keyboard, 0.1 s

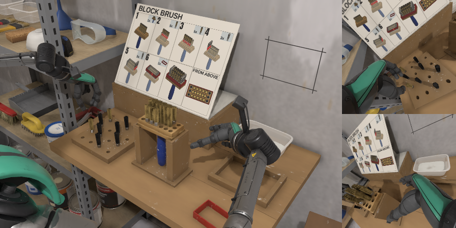R 86 545 756, -79 47 39, 52 17 84, 96, tips 15 -12 123, 21 106 124, 4 106 125, -12 107 122, -28 104 102. L -274 562 967, 0 100 0, -63 0 -78, 26, tips 14 -26 125, 24 -68 126, 6 -67 125, -10 -40 66, -21 -39 59. Base. Camera 692, -1 53 85, 100 1 0

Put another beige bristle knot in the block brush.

L> a1 f12 w1
